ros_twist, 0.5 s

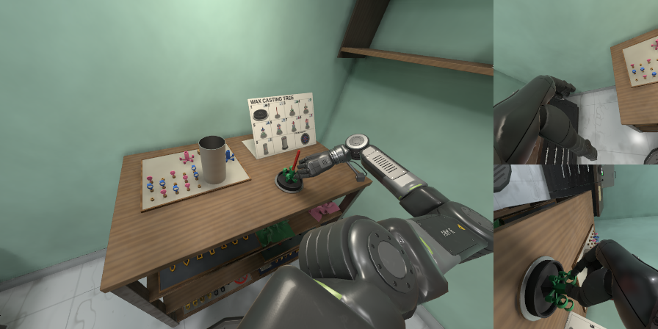R 236 -595 85, 63 -8 -77, 18 98 5, 6, tips 15 32 124, 16 61 126, 7 45 63, -10 43 56, -22 42 51. L 367 50 510, 0 1 -100, -100 0 0, 96, tips 15 12 123, 21 -106 124, 4 -106 125, -13 -107 122, -28 -104 102. Head -49 37. Camera 95 -68 531, 48 -60 -64, -75 -66 6

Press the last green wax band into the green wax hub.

right_twist: {linear: {x: -0.001, y: -0.001, z: -0.027}, angular: {x: 0.00, y: 0.00, z: 0.00}}
right_gripper: {position: 0.000}
right_thumb: {thumb_x: 0.002, thumb_y: 0.001, thumb_z: -0.001}
right_index: {index_x: 0.000, index_y: 0.000, index_z: 0.000}
right_middle: {middle_x: 0.000, middle_y: 0.000, middle_z: 0.000}
right_ring: {ring_x: 0.000, ring_y: 0.000, ring_z: 0.000}
right_little: {little_x: 0.000, little_y: 0.000, little_z: 0.000}
left_twist: {linear: {x: 0.000, y: 0.000, z: 0.000}, angular: {x: 0.00, y: 0.00, z: 0.00}}
left_gripper: {position: 0.096}
left_thumb: {thumb_x: 0.000, thumb_y: 0.000, thumb_z: 0.000}
left_index: {index_x: 0.000, index_y: 0.000, index_z: 0.000}
left_middle: {middle_x: 0.000, middle_y: 0.000, middle_z: 0.000}
left_ring: {ring_x: 0.000, ring_y: 0.000, ring_z: 0.000}
left_little: {little_x: 0.000, little_y: 0.000, little_z: 0.000}
head: {pan: 0.00, tilt: 0.00}
